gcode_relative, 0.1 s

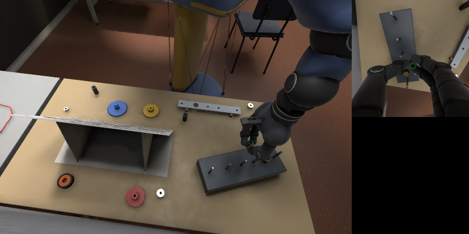R 541 -737 985, 0 0 -100, -62 79 0, 2, tips 0 -13 176, 15 10 177, -15 13 178. Base. Camera 465 -1059 1472, -29 45 -85, 80 59 4

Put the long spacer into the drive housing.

G91 G1 X-2.6 Y-13.3 Z-0.7 A0.2 B0.1 C3.0 S0.0
